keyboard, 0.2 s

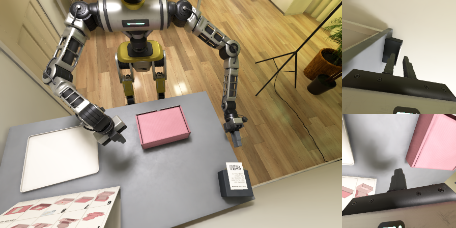R -170 656 223, 28 96 -7, 72 -17 67, 0. L 377 719 235, 9 14 -99, 2 -99 -14, 22. Base. Camera 801, 6 87 48, 100 -6 0

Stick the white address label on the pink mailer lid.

B 0 0 -3.7
